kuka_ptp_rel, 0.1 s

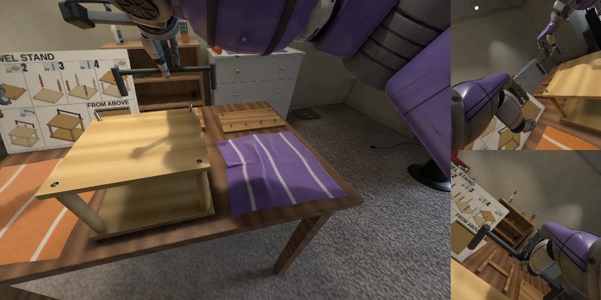R joints 148 17 -86 93 -131 83 -108, 654 34 259, 43 -3 -90, 90 9 43, 7, tips 16 34 124, 21 56 126, 5 56 125, -13 55 121. L joints 140 83 -78 98 121 -55 -27, 557 331 231, 33 -27 -91, -70 58 -43, 41, tips 15 -19 124, 21 -75 126, 4 -75 125, -12 -75 122. Torso joints 216. Base. Head -12 40. Camera 225 -18 355, 75 -16 -64, -21 -98 0

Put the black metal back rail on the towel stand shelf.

R: PTP_REL {A1 0.22, A2 -2.19, A3 -0.04, A4 -0.67, A5 -0.06, A6 1.01, A7 1.16}
R: GRIP(0.0)
L: GRIP(41.5)
